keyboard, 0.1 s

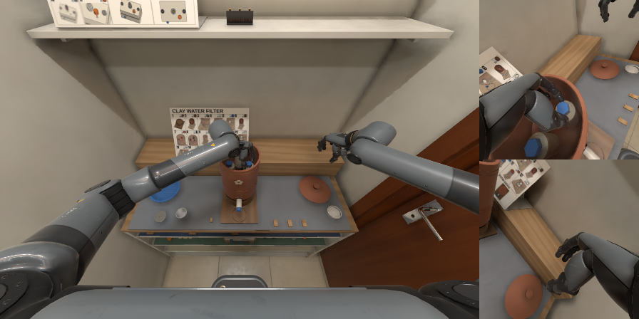R 375 509 458, 10 99 5, -27 -2 96, 52, tips 17 12 124, 27 81 125, 6 81 124, -13 41 66. L 37 547 441, 17 95 -27, -47 -16 -87, 16, tips 16 -24 124, 25 -68 124, 6 -45 64, -14 -43 56. Base. Head 0 50. Camera 875, 0 77 64, 100 0 0

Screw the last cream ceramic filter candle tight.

L> a1 s1 q2 thumb 1 -1 0 index 0 0 1 middle 0 0 4 ring 0 1 3
